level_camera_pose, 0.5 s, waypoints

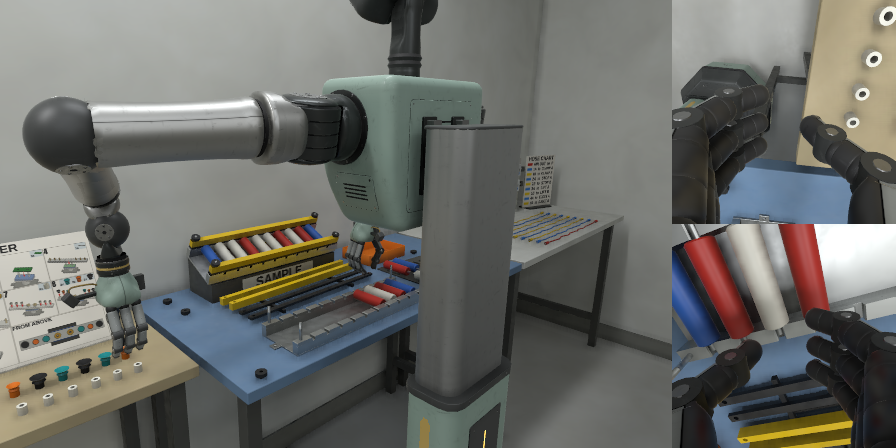R 97 461 1358, 5 100 3, -86 6 -51, 34, tips 0 -26 145, 23 25 147, 0 25 147, -23 24 147. L -423 450 844, 5 100 -4, -69 6 72, 24, tips 0 22 145, 23 -20 147, 0 -20 147, -23 -20 147. Base. Camera 579, 0 23 97, 100 0 0
R524615590505600503414506449034t500500500i500500500m500500500r500500500 L394612461505600496431506572024t500500500i500500500m500500500r500500500 B500500500

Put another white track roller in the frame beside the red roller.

R564615618495600496418494443033i500500501r500499500 L394612461505600496431506572025
